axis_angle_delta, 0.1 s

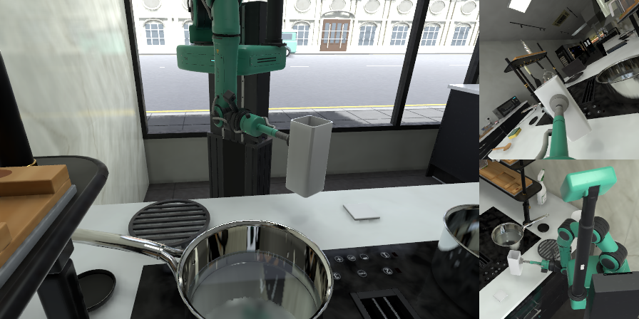R 275 453 187, 25 97 -1, 84 -22 -50, 0. Camera 818 715 400, -72 -56 -40, -61 79 1

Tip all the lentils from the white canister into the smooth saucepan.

position: 3.4 1.6 2.9; rotation: 0.36 0.93 0.12 4.2
